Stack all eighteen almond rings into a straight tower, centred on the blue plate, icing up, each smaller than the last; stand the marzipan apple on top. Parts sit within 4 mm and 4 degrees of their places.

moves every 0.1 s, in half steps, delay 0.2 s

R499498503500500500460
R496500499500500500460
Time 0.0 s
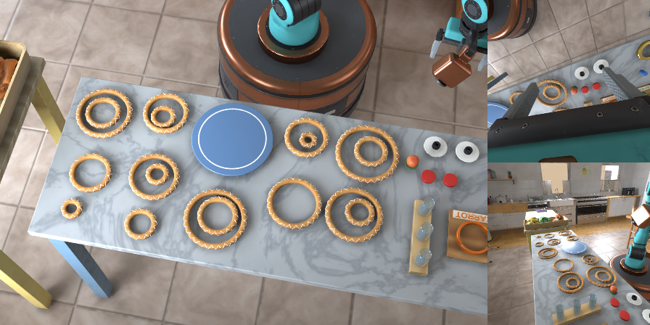C564 R632843484500600500594500467110

R490504497500498500460
R480510492500496500460
R470516487500494500471
R460524482500492500500
R450530476500490500500
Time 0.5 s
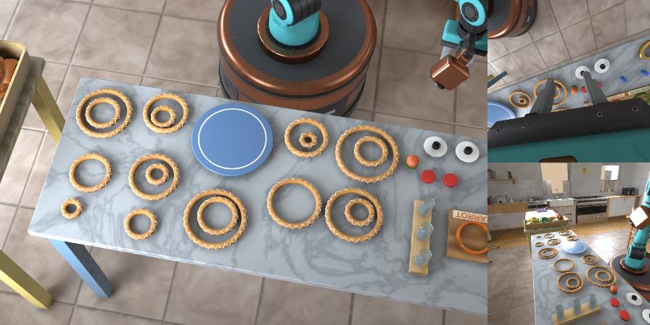C564 R630845482500600500595500469040

R437538472498488501500
R425546466498486501500
R417550462498484501500
R414550460500484500500
R420546464500484500500
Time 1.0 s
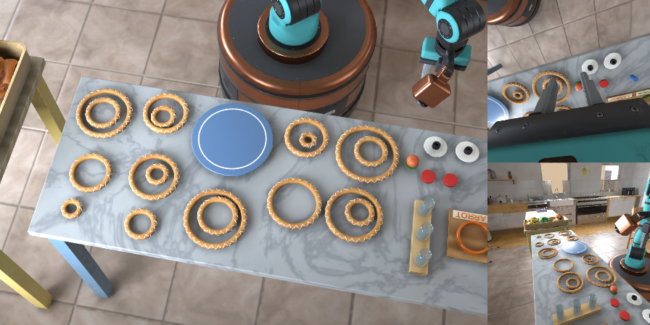C564 R616855475500600500598500478040

R429542469500486500500
R441534475498488500500
R451530479498492500500
R462522483498494500500
R472514487
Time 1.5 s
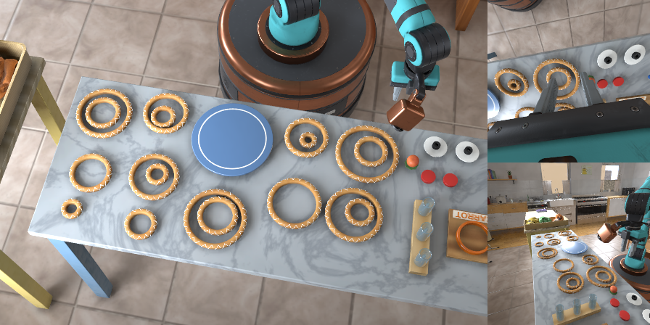C564 R601864467501600500599499489040

R483508494498496500500
hold
hold
hold
hold
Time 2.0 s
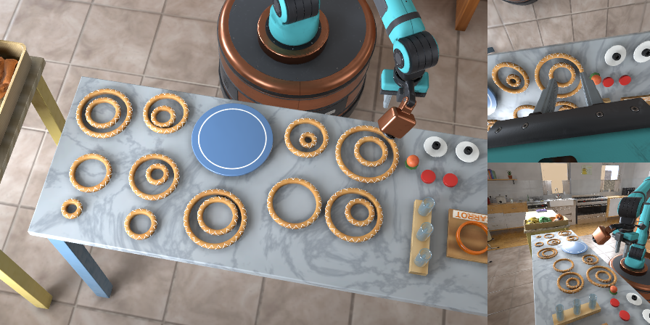C564 R597867466501600500600499491040

hold
R498496502
R498494504
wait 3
R498498502500500500497
R494500499500500500507
R486506495500498500500
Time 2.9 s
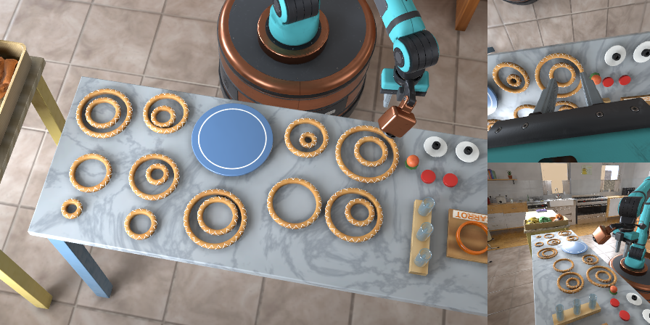C564 R597866466500600500600499491040

R475514488500496500500
R464522483500494500500
R450530476500492500500
R438538470500490500500
R426546464500488500500
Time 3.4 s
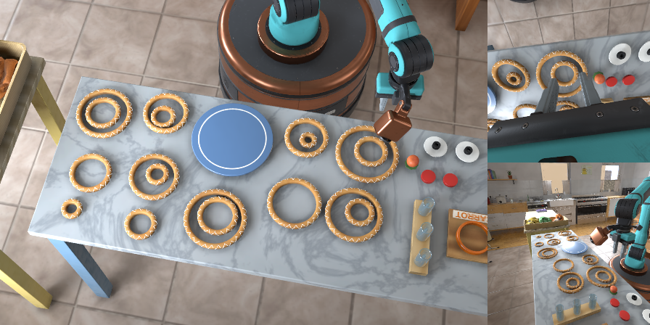C564 R592870463500600500600500494037

R416554459500486500500
R409560454500486500500
R410562454498486500500
R421562458498486502500
R436562467498488502500
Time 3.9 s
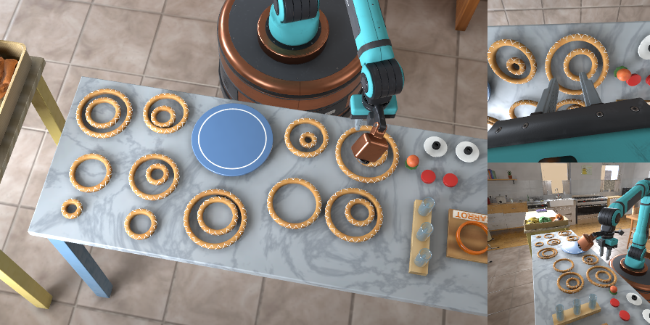C564 R573883453501600501600499505037

R455558477
R473550486
R487538493
R494526497
R496512502
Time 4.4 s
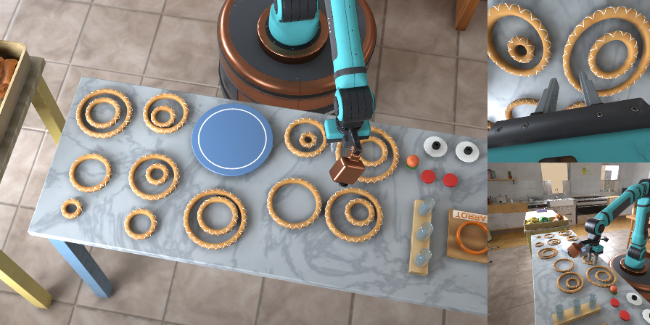C564 R563895447500600500599500510037

hold
hold
R500498502
hold
hold
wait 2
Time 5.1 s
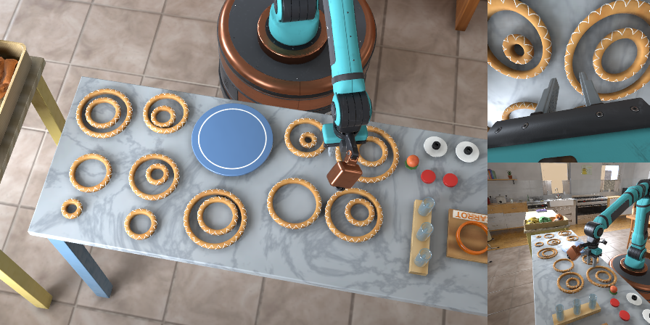C564 R563898447500600500600500510037

hold
R500500504
hold
R500504504
R500504504
R500508504
R500508504
R500508504
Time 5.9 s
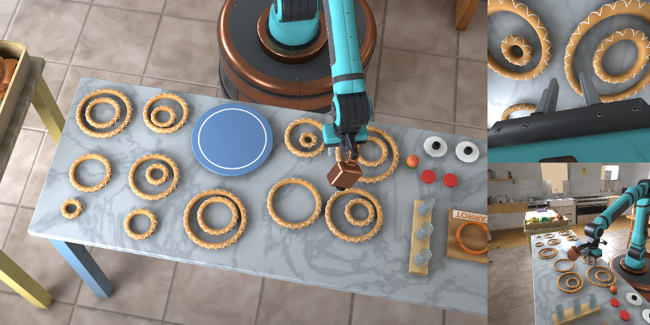C564 R563899447500600500600500510037

R498510504
R498510502
R500512502
R500510502
R500510502
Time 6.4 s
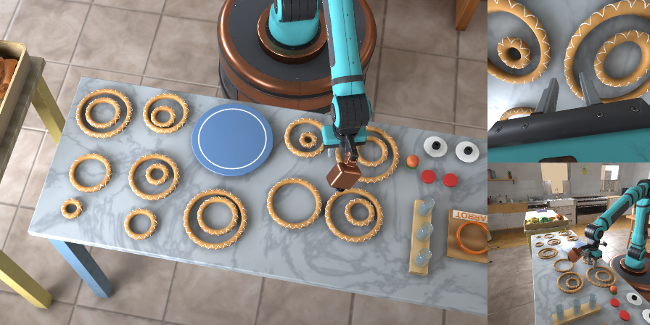C564 R563902448500600500600500510037

R500510502
R500510502
R500510502
R500506502
R500506502
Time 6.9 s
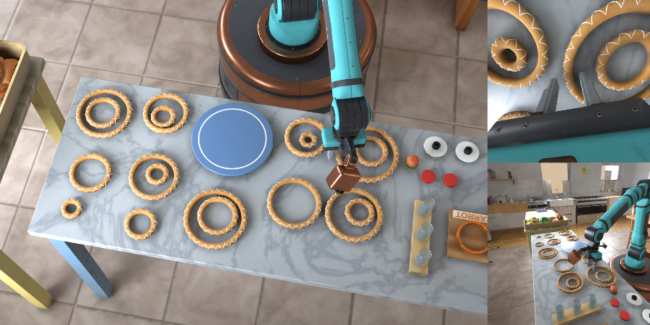C564 R563905448500600500600500510037

hold
hold
R498498502
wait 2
R500498502
hold
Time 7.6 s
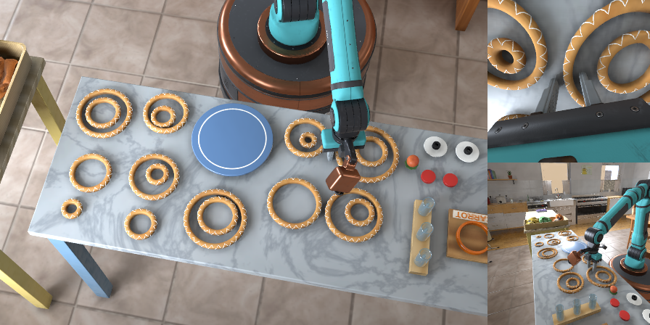C564 R563907448500600500600500510037

R500498502500500500494
hold
R500498502500500500494
hold
R498498502500500500494
hold
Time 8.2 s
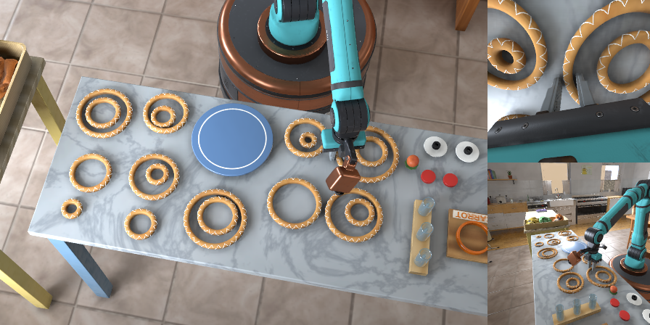C564 R563907448500600500600500510020

R498498502500500500494
hold
R500498502500500500494
hold
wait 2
R500490502
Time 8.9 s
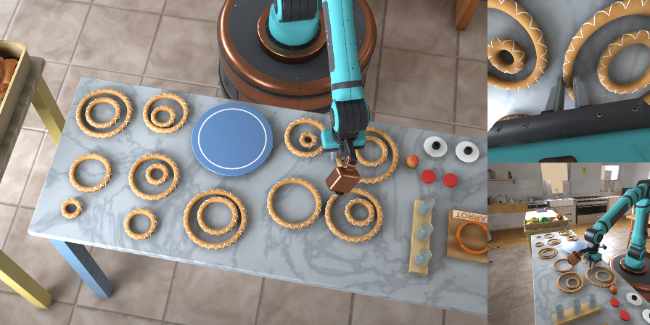C564 R563907448500600500599500510016

R500478502
R496458502
R487442505
R477434506
R469438507
R469450507
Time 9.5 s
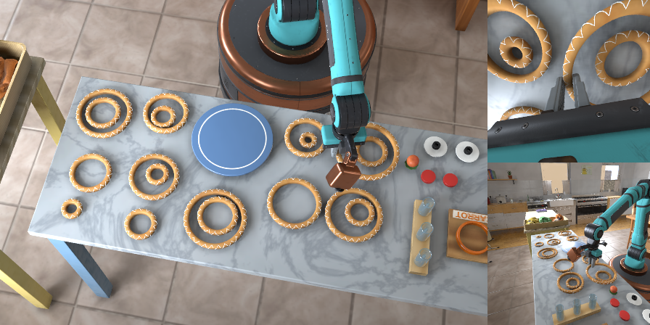C564 R561897448500600500599500510016

R475466508
R487480505
hold
R498496502
hold
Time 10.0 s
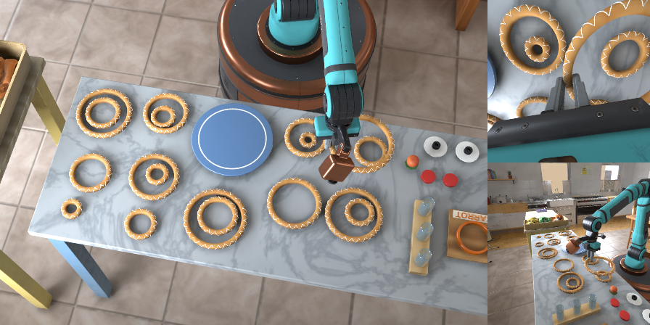C564 R557891449500600500599500510016

hold
R492496503
R481496504
R467496507
R455496507
R441496508
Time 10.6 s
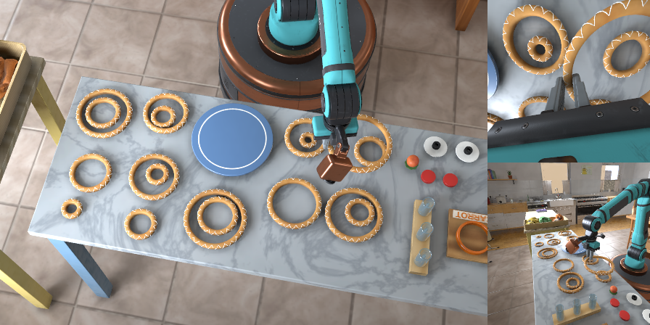C564 R554891449500600500600500510016

R429496509
R410496513
R398494518
R388494519
R384494518
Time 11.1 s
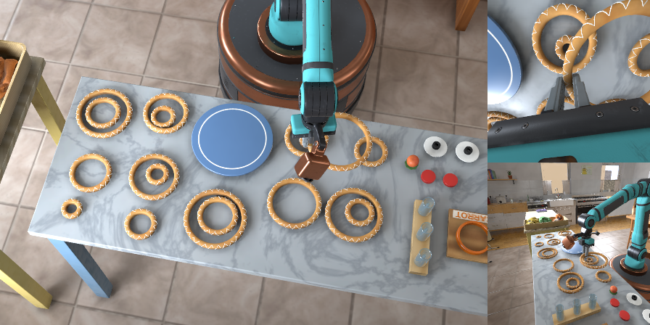C564 R537891451500600500599500510016

R386496515
R388498515
R388498515
R386498515
R384496516
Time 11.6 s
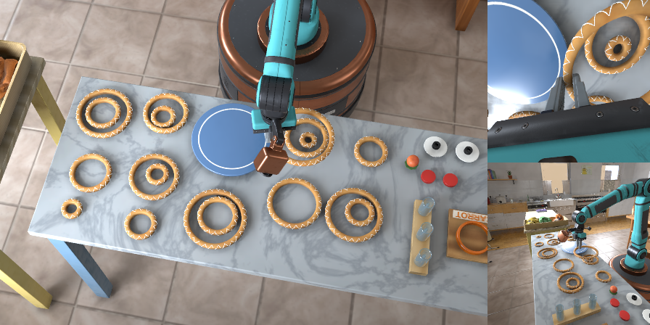C564 R512891454501600500599499510016

R386496517
R388500519
R392504517
R404510516
R416516514
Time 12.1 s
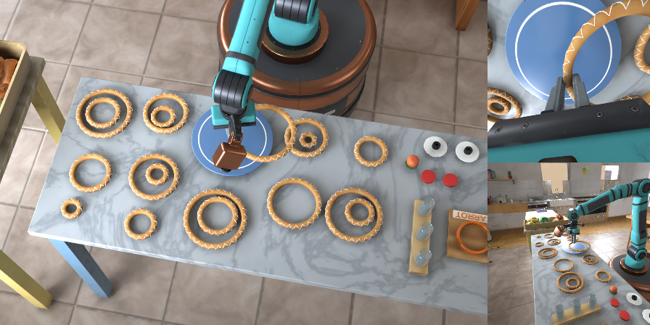C564 R487891458501600500599499510016

R435520512
R447522509
R463516508
R475512508
R487504505
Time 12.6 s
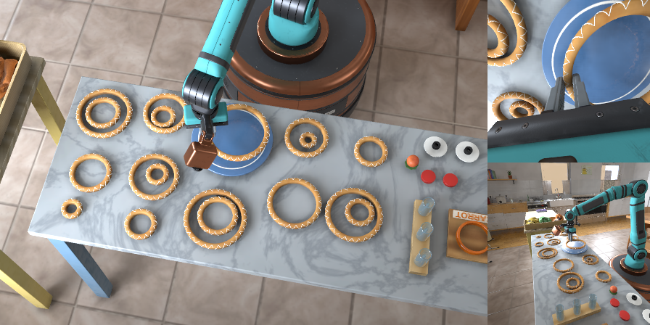C564 R471896460500600500599500510016

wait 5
R502498500
hold
hold
R502500500
R502502500
R502506500
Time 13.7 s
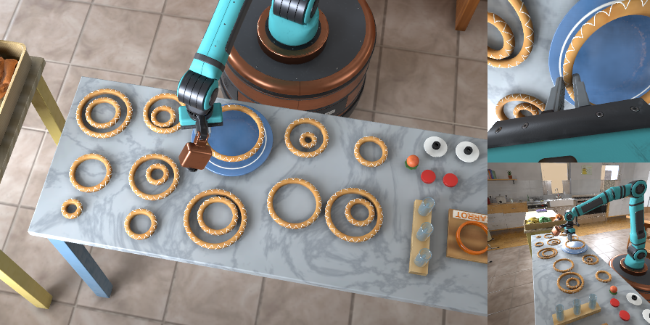C564 R470897461500600500599500510016

R500508500
R500508500
R500508498
R500508498
R500508498
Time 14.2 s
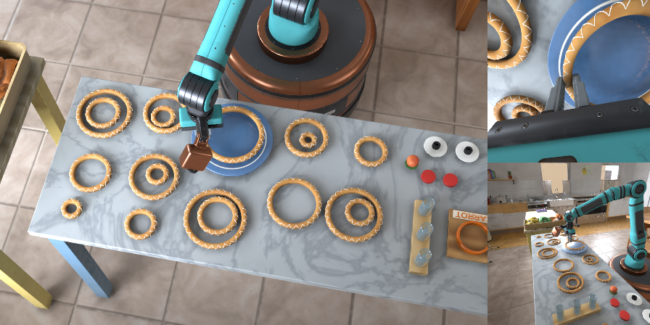C564 R470899460500600501599500510016

R500508500
R502508502
R502506502
R502504502
R502502500
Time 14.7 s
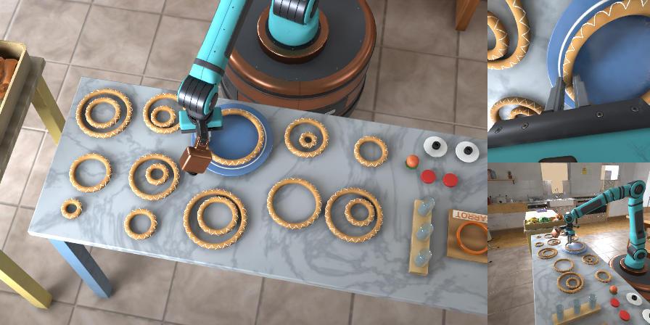C564 R470902460500600500599500510016

hold
R502500500
R502500502
R502502502
hold
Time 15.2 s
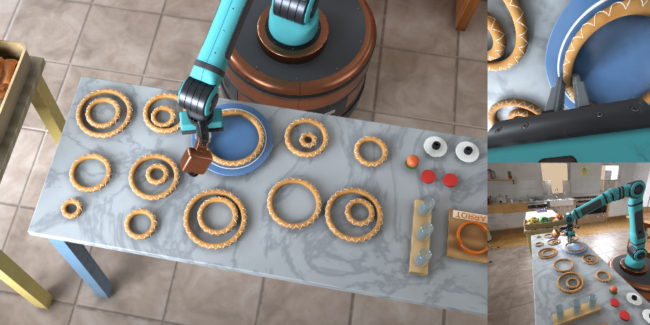C564 R470902460500600500599500510016

R500496500
hold
hold
R502498502
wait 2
R502498502500500500515
R500498502500500500512
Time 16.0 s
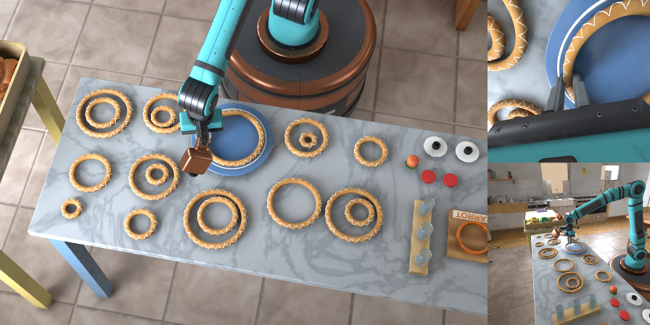C564 R470903460500600500599500510016

hold
hold
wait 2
R502488500
R502478500
R502462498
